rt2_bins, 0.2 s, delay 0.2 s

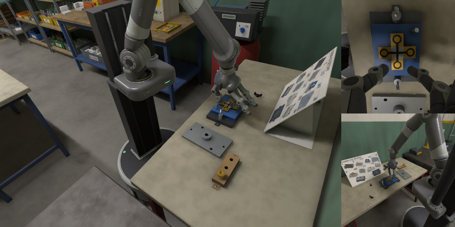R 446 231 90, 1 11 -99, 99 15 3, 40, tips 0 -33 175, 30 125 157, 0 31 178, -30 123 158. Base. Camera 907 -425 725, -62 43 -66, 64 76 -10

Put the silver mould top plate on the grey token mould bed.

0 131 113 138 131 127 90 157 128 128 128 128 128 127 128 128 128 128 128 128 128 128 128
